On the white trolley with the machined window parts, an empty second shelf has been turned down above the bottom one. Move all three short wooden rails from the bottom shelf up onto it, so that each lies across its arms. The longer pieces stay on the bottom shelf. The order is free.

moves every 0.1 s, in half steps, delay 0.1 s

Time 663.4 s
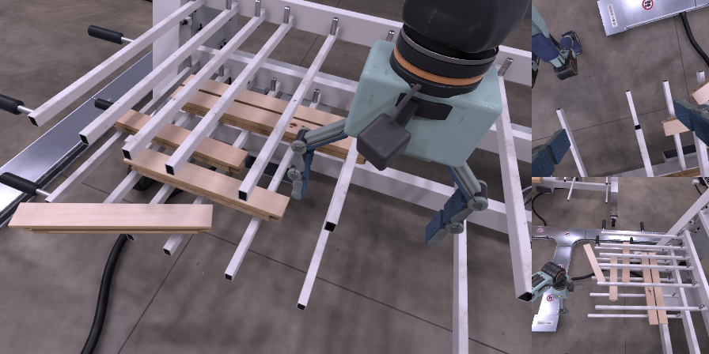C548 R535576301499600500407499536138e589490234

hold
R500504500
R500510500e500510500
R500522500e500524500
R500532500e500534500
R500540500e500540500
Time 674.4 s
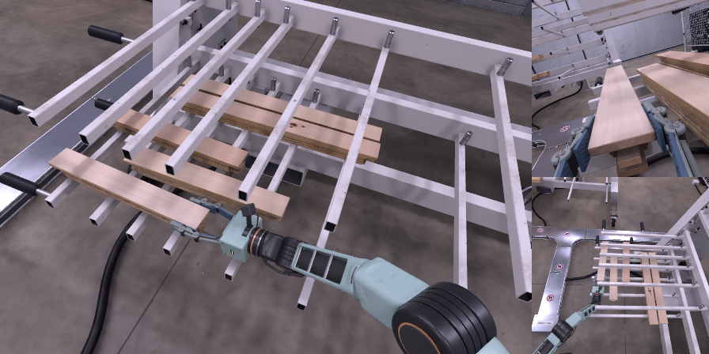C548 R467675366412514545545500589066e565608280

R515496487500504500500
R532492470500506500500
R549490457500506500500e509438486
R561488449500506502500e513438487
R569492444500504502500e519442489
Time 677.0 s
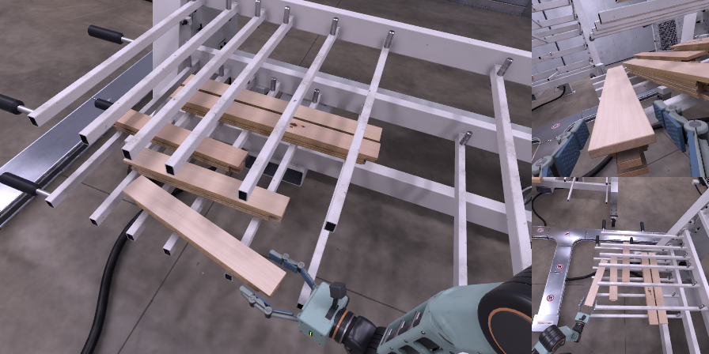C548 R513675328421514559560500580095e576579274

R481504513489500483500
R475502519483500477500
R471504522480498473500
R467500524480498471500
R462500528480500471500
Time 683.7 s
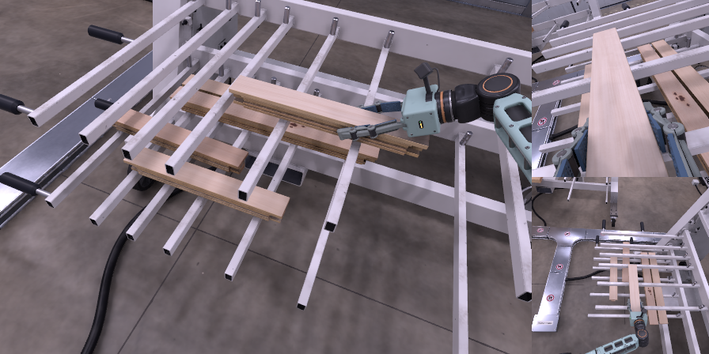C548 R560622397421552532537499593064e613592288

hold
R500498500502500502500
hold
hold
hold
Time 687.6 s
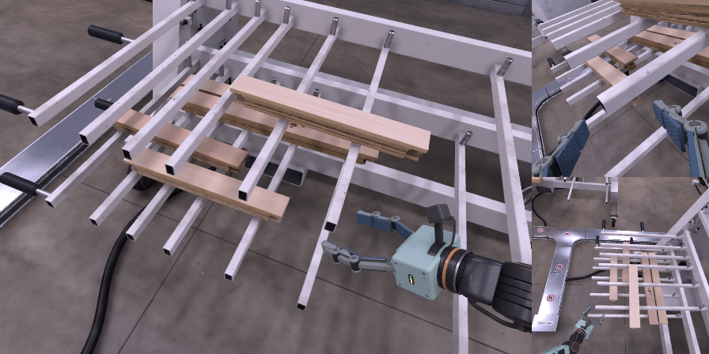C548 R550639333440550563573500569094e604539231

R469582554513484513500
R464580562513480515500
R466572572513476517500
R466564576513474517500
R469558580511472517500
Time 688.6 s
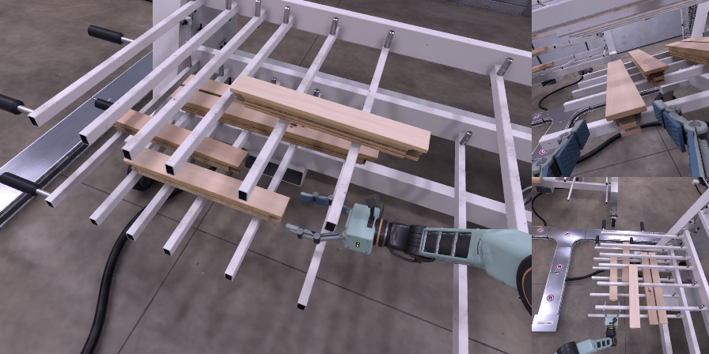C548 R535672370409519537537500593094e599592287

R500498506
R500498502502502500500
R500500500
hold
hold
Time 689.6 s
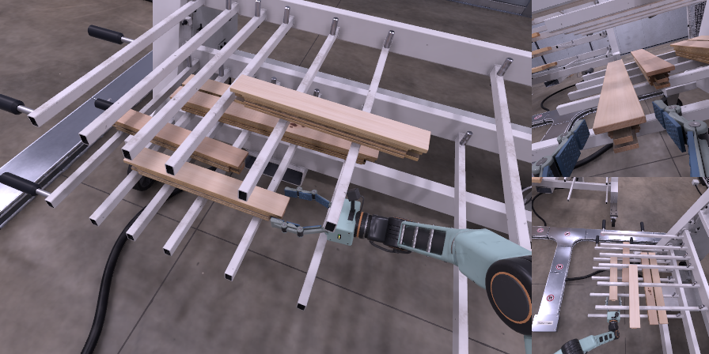C548 R525675375409519537537500593094e596598289

R459510514
R479506509
hold
R500498500
hold
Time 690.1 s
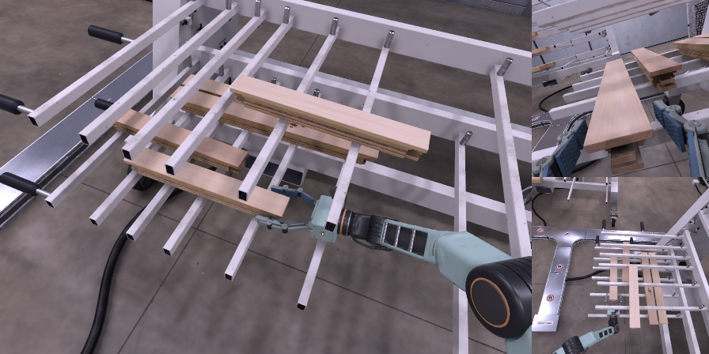C548 R518677378409519537538500593094e592603290

R500500500500500500460
R500500500500500500460
R500500500500500500460
R500500500500500500460
R500500500500500500460
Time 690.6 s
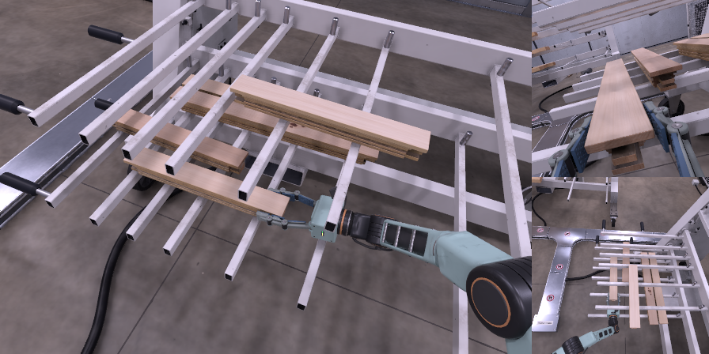C548 R518677378409519537538500593067e592603290

R500500500500500500490
R500500498500500500490
R499498480500502500490e490480491
R498496458500506500500
R494496432500506500500
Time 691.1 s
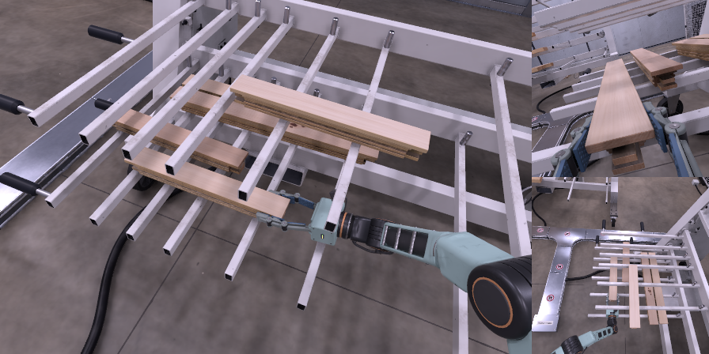C548 R518677375410518540541500591066e591601289

R493494417500504500500
R491492407500504500500e489444473
R492490401500504500500e486446471
R487492403500506502500e484456471
R481496403500506502500e480468473
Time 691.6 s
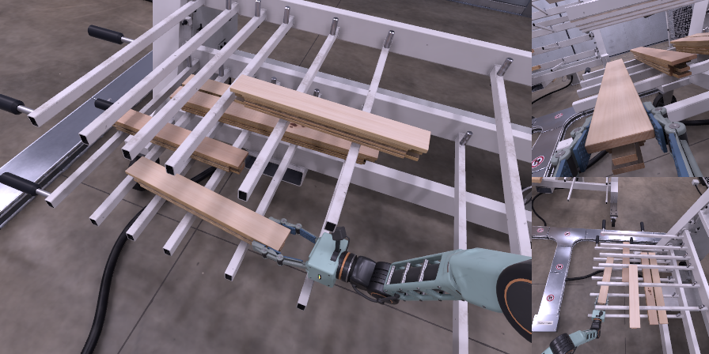C548 R516676351416519550551499586066e588584281

R479500407500506502500e477476477
R483502419500506502500e477486483
R488504437500506502500
R492502456500502502500
R495498476500498500500
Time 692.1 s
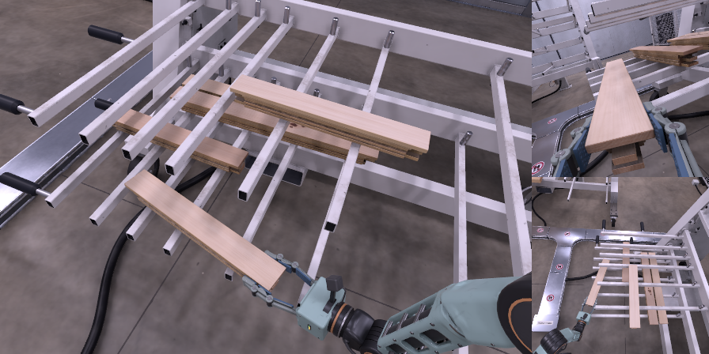C548 R513676330422519560561500579066e581578275

hold
hold
hold
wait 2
R496498500
hold
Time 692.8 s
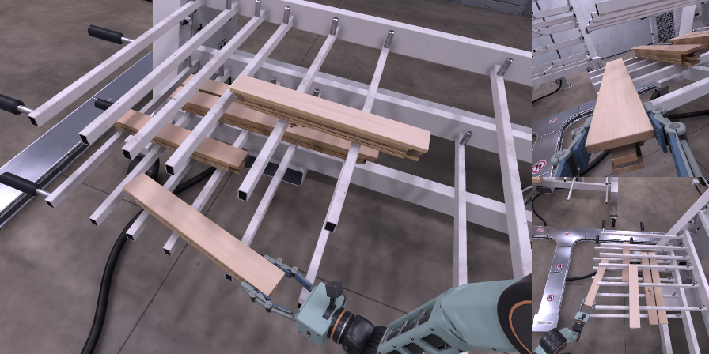C548 R512676328422519560561499580066e581577274

hold
R500496500500498502500
hold
R500498498500500502528
R500500498
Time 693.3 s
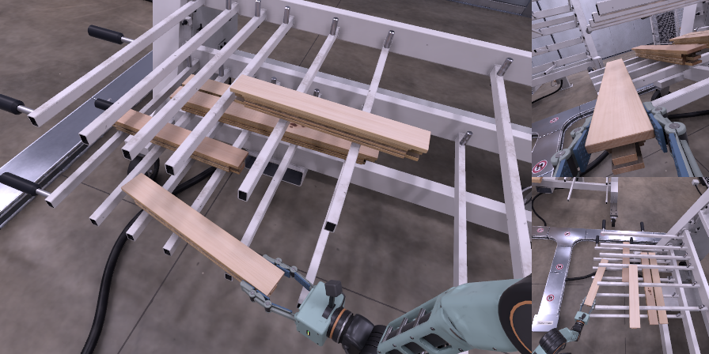C548 R512676328422519559560500580067e581577274

hold
hold
hold
hold
R498500502500500498500
R487500509495500490500
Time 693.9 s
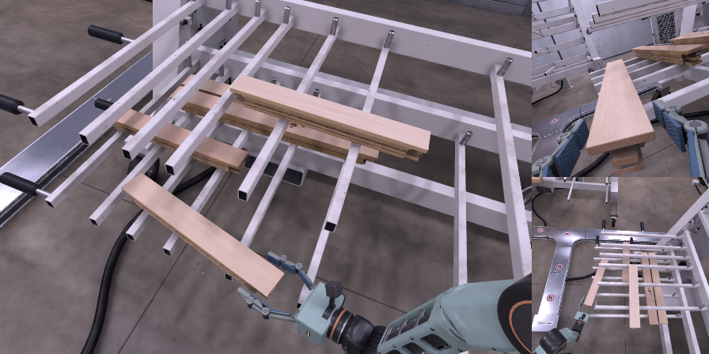C548 R512676328422519559560500580095e581577274

R475498519487500481500
R465496524481500475500
R456498530478500471500
R448500537478500469500
R441500545480500471500
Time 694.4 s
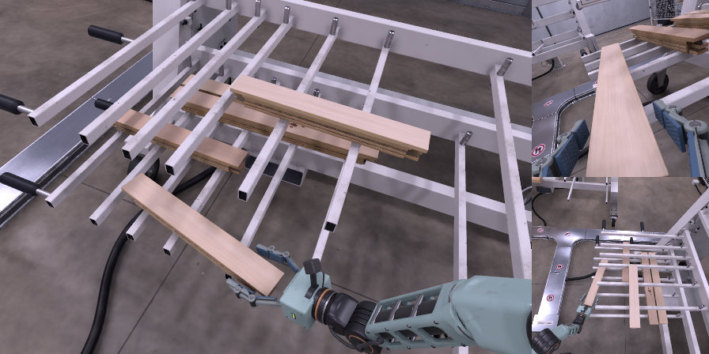C548 R503676335427542554560500580095e579568266

R435500548487500481500
R433504546494500492500
R446512539498502496500
R462514528
R481510515500500500500
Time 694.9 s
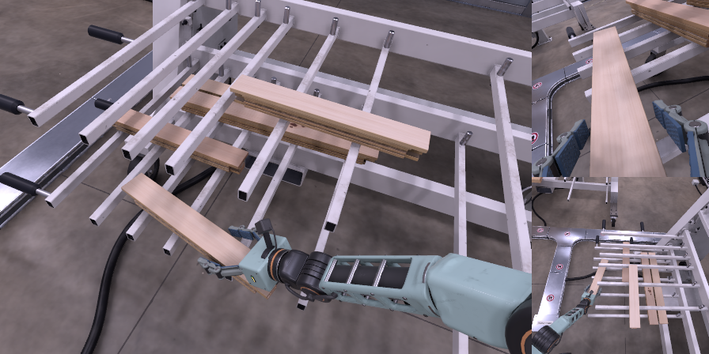C548 R488677346433555550560500580095e575573268

hold
hold
hold
hold
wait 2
R502502500
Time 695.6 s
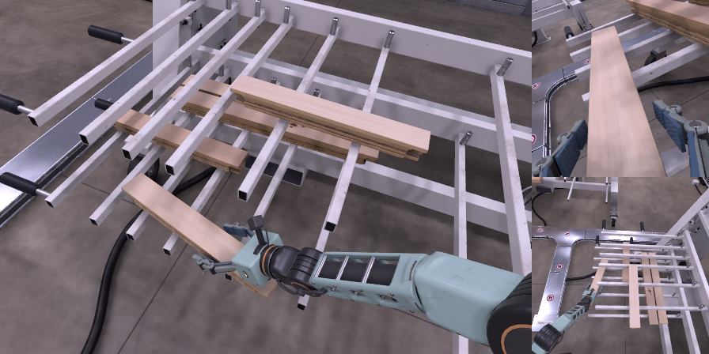C548 R485678348433555550560500580095e574575270

hold
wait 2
R500500500500500500460
R500500500500500500460
R500500498500500500460
R500500500500500500460
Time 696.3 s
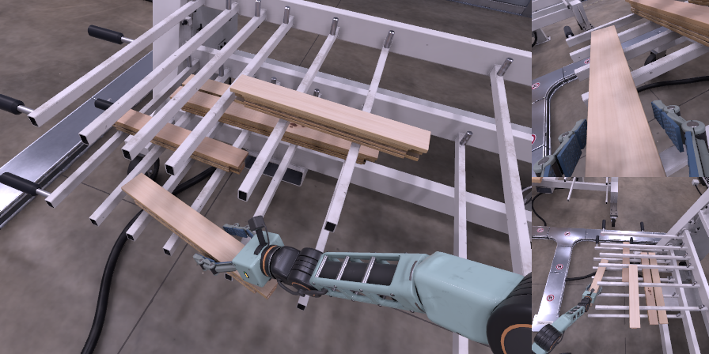C548 R486678348433555550560499580087e574576270

R500500500500500500460
R500500502500500500490
R500500500500500500490
R500500500500500500490
R500494500502500502500
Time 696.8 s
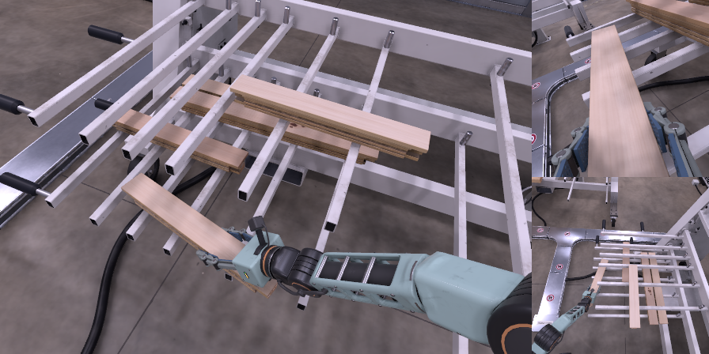C548 R486678348433555550560500580065e574575270

R500482500504500504500
R498468500504500506500
R498458502506500506500
R500466502506500506500
R500482500504500506500
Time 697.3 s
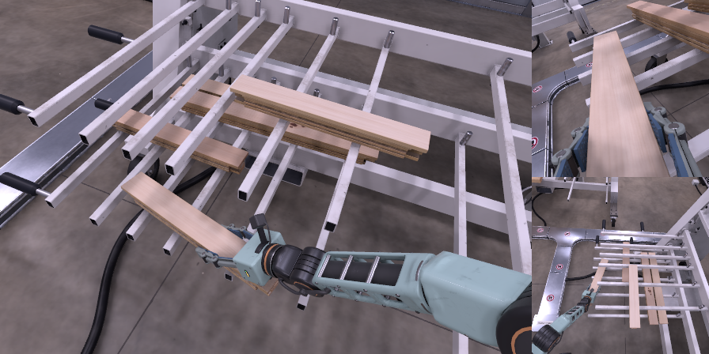C548 R486673348432553551560499580065e575573268

hold
hold
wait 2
R500494502
R500492502504500504500
hold
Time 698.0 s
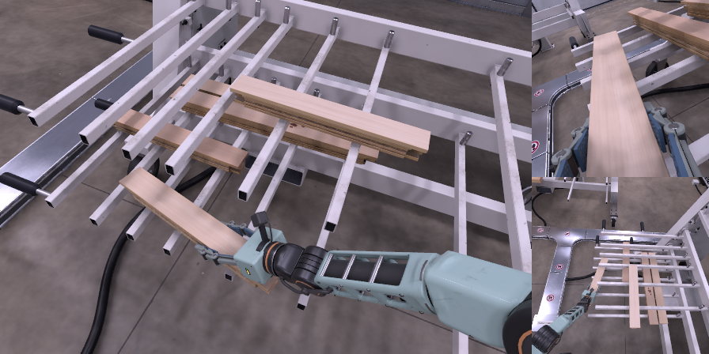C548 R485671348431551552560500580065e575572268

hold
hold
hold
R515476477500492502500
R531454456502484502500
R541434446502482502500
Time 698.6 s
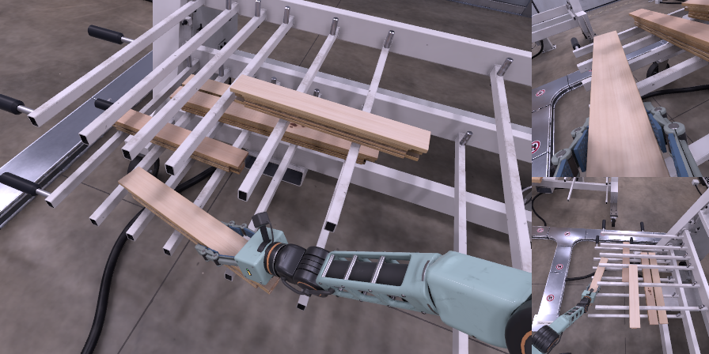C548 R487670346430551550558500581065e578570268

R543430442500480502500
R543414446502482502500
R541406452502484504500
R534396464500486504500
R533392480500490504500
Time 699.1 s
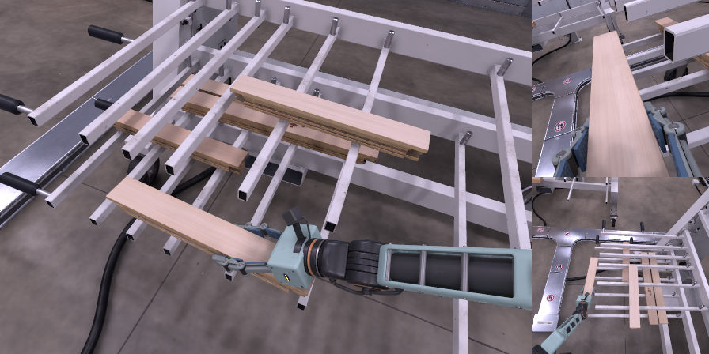C548 R499647331422551537542499591065e602553257

R531388492502492504500
R528388504
R533394522500498502500
R538402538
R549424561502500504500
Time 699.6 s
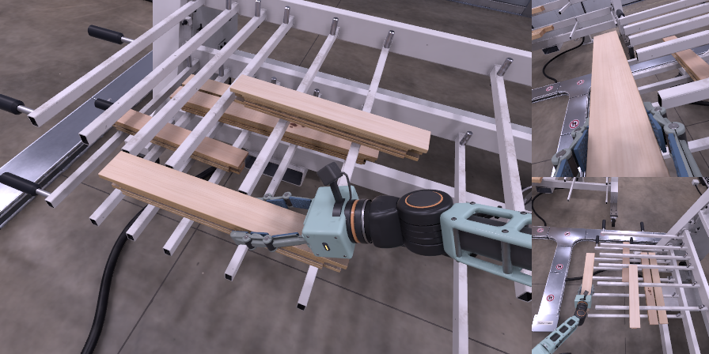C548 R508619331421552532537499593065e606544243

R554444581
R557466595
R554480601
R554494601
R555500597
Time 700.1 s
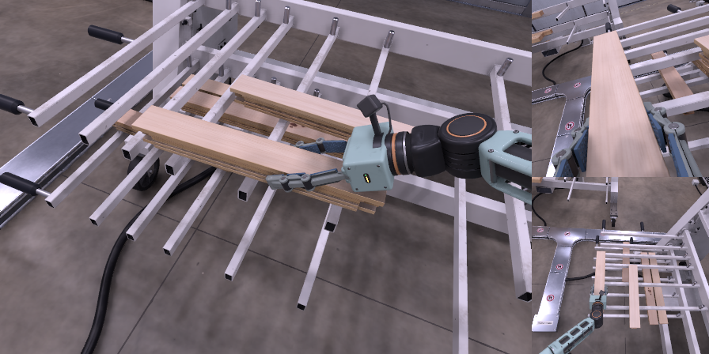C548 R522609355420552531536500593065e608551256

R553502593
R547504591
R536514574
R523522553
R510532529
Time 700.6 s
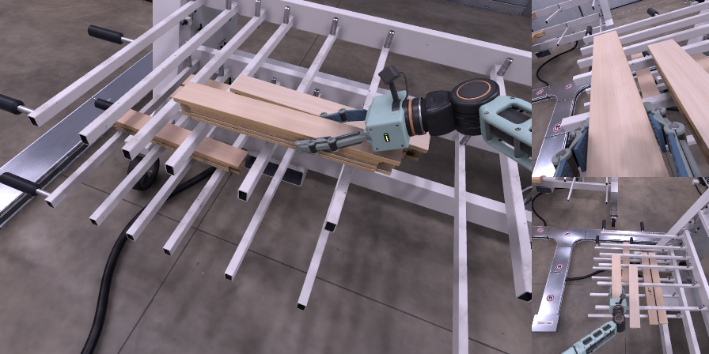C548 R534612376420552531536500593065e609563270

R503536510502502500500
R500534500500502498500
R500526500500500496500
R500514498
hold
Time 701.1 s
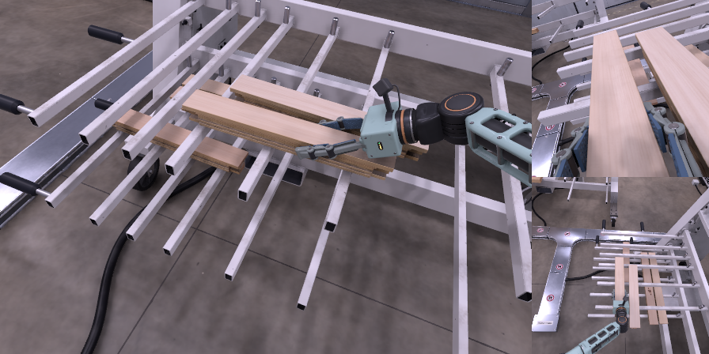C548 R535621380421552532537499593065e610568274

R502506498498500498500
hold
hold
R500498500502500502500
hold
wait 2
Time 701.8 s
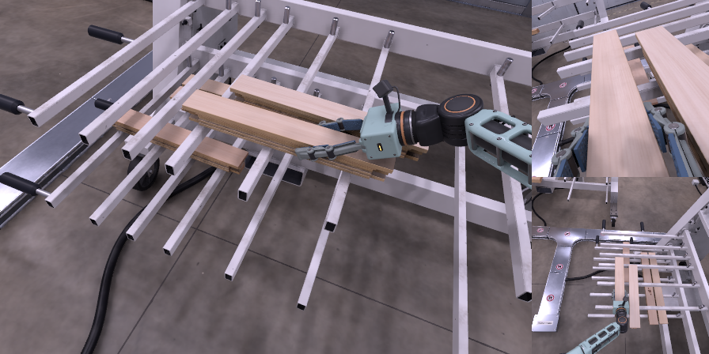C548 R535621380421552532537499593065e610568274

R500498500502500502500
hold
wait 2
R500498500500500502521
R500500500500500500500
R500500500500500498500
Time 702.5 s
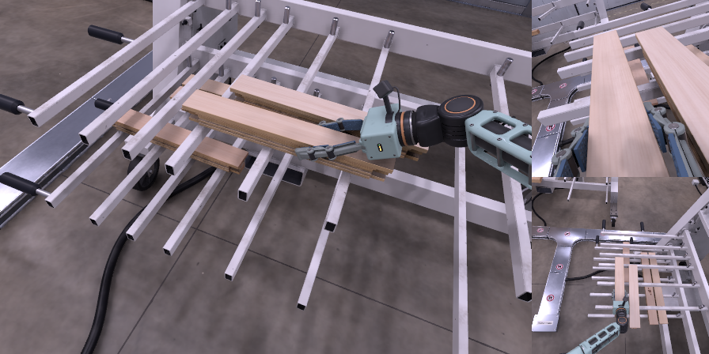C548 R535621380420551532537499593069e610568274

hold
hold
R504484494498500498500
R507456484
R496438464500504500500
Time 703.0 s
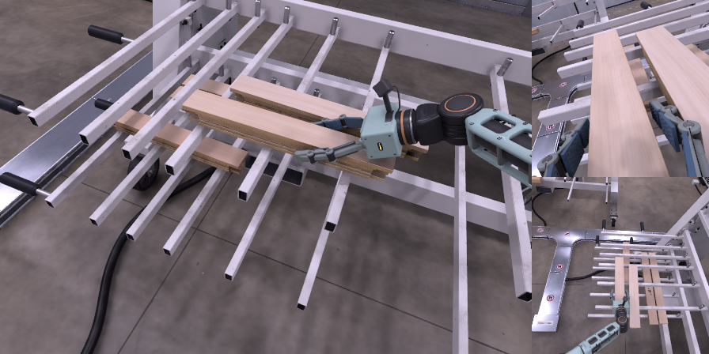C548 R536619379421553532537499593086e610565272

R481440441500508502500
R462452420502510504500
R453472411504510506500
R445496409502510506500
R447516409500510504500
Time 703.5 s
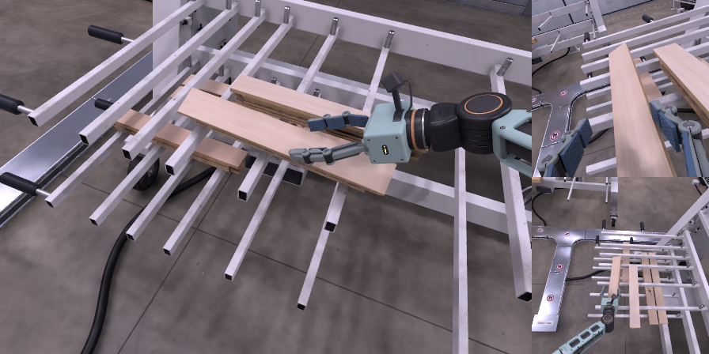C548 R529606363422549539544499590087e609551255

R445542415498510502500
R448560429500512502500
R449574441498510500500
R451604449492508498500
R449638453484506497500e470522536
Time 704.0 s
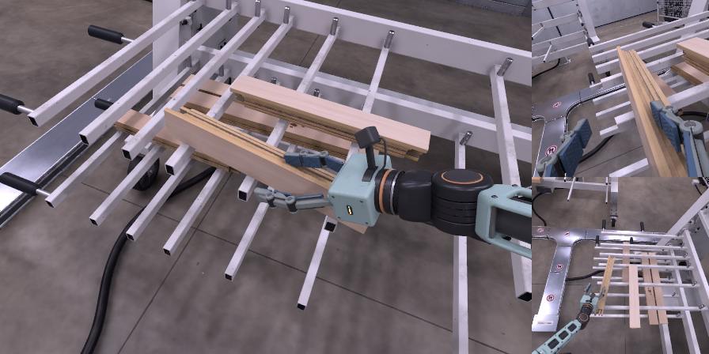C548 R515612343427543553556493582090e608543241

R494512506498500498500
hold
R498506506494498502504
hold
R500504500
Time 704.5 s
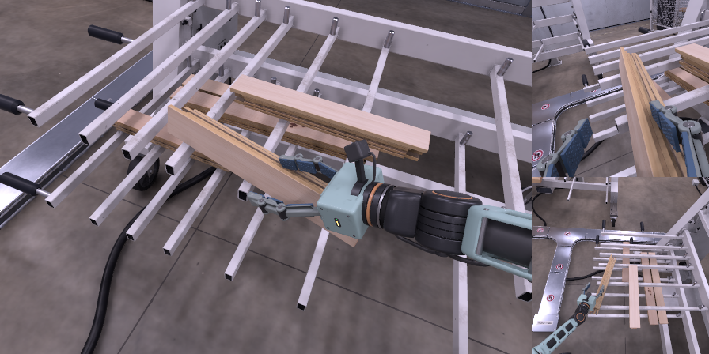C548 R514613343429542556557489581087e608543240

hold
Re494498502
Re484496497
Re480496493
Re480498491
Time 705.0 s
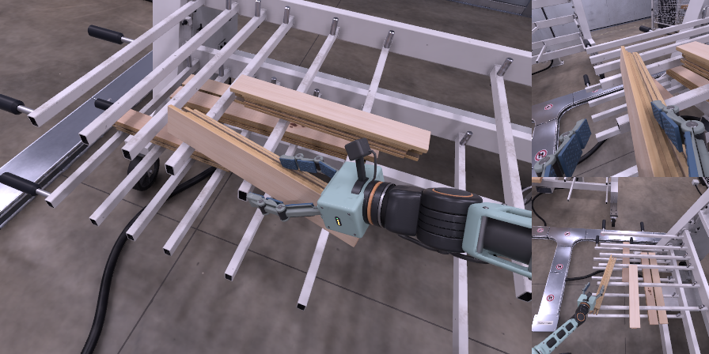C548 R514613343428542555557491582091e605542239

R500502502e480498491
R500484504500502498500e483496483
R498462504504502494500
R492446500511500489500
R490450497517502483500
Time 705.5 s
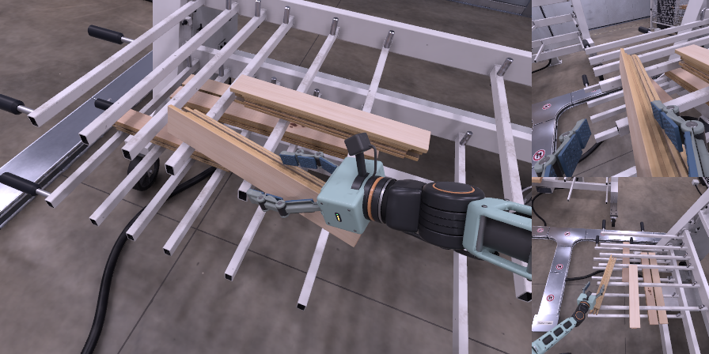C548 R514608343430544556557487581090e602540234

R488462499521504479500
R486476497523504477500
R484488497525504475500
R484492497525504475500
R484496497525506475500
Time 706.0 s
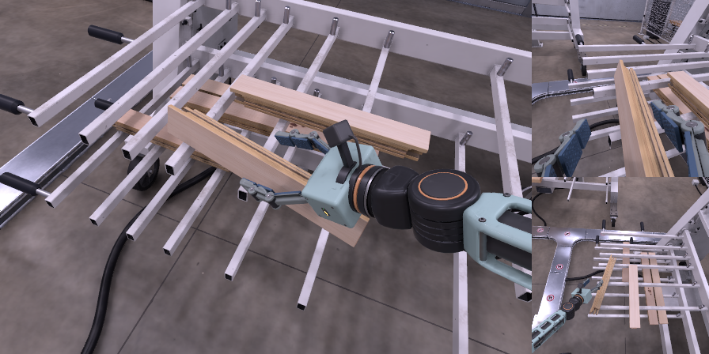C548 R511600343440545566554462575090e600539229

R486502497525506475500
R488508495525506475500
R494512496527506476500
R496516494527504478500
R496520494527504480500
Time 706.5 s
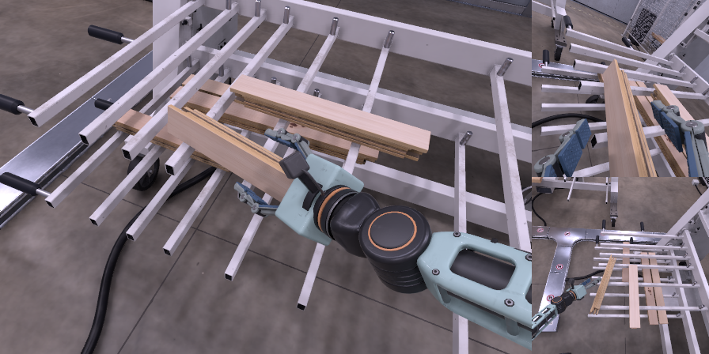C548 R507601342453539579545433559090e595539228

R498528494527504480500
R500532492527502478500
R506534494527502478500
R508536494527502480500
R512540495527500480500
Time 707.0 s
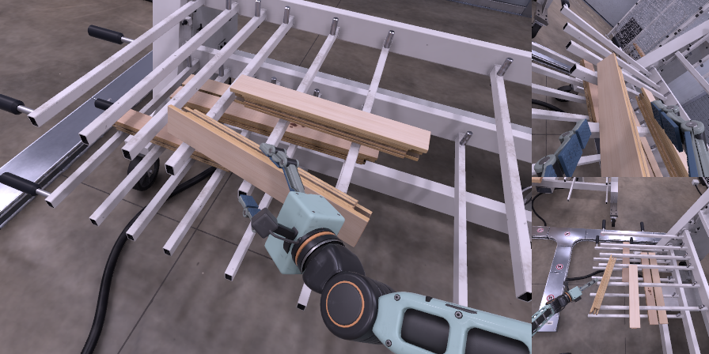C548 R508609340463526589530412538090e590542232

R514542497525500479500
R516538499521498483500
R514530499517498487500e479512515
R510516499
R502508498502500498500
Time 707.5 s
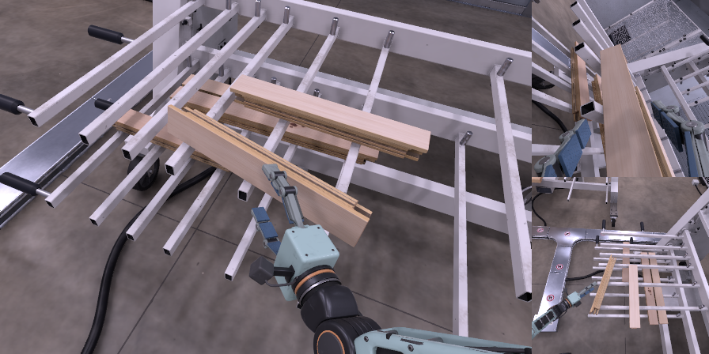C548 R511618339465512593513403518090e584546238

hold
hold
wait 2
R502500502
R502502502
hold
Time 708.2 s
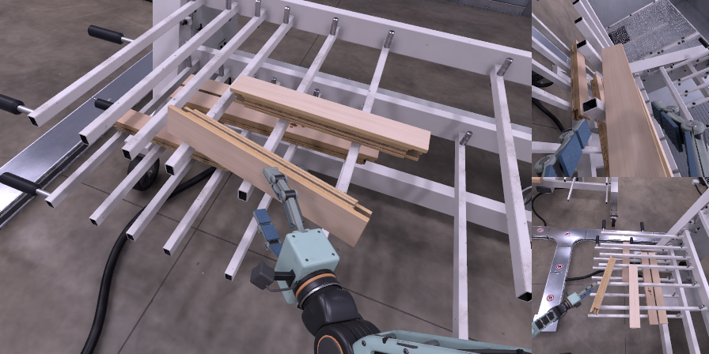C548 R512619339465512593513402517090e584546238

hold
hold
R513506515
R526510530
R532514538502500498500
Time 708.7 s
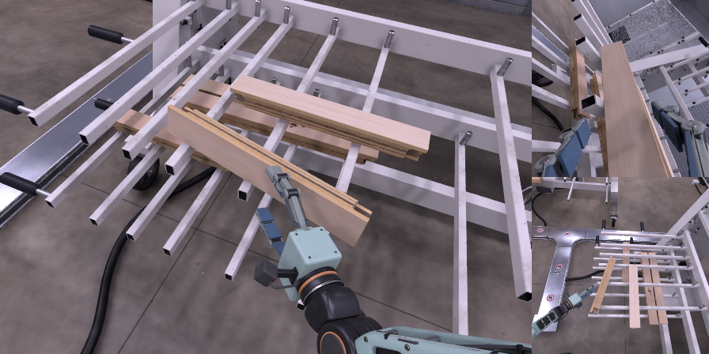C548 R514620341465512593513402517090e584546239

R528512538
R524508533
R519502525
R511502513
hold
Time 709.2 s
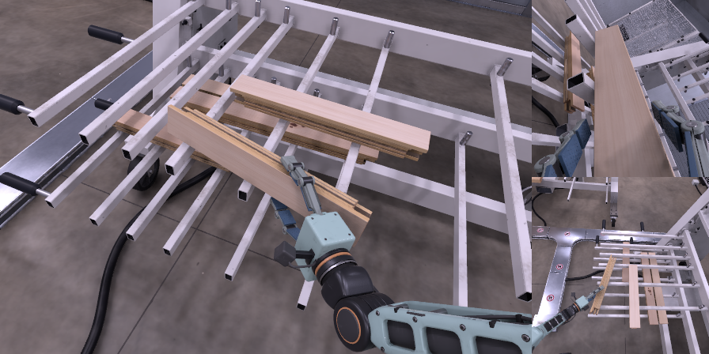C548 R520622350465511593512402516090e586548244

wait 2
R500500500
R500498500500500500460
R500494502500500500460
R502490504500500500460
R502492504500500500460
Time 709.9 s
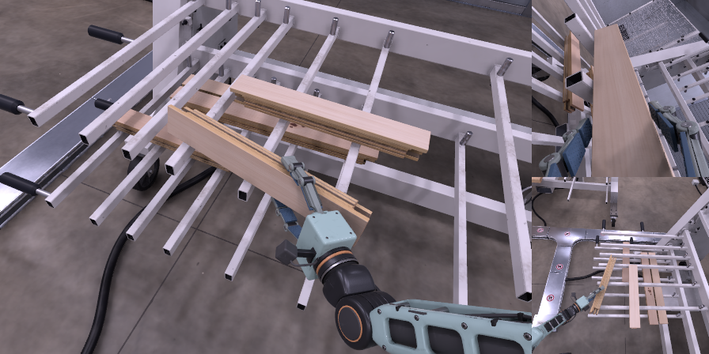C548 R520622350465511593512402516072e586548243

R502496504500500500460
R500496502500500500490
R500494502500500500490
R500486502500502500490
R500474504
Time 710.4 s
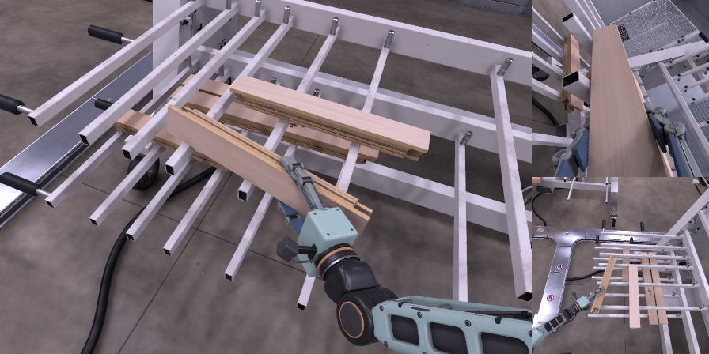C548 R521621351465512593511402517065e587547243

R502466504502500502500
R502464504
R502476502
R502486500
hold
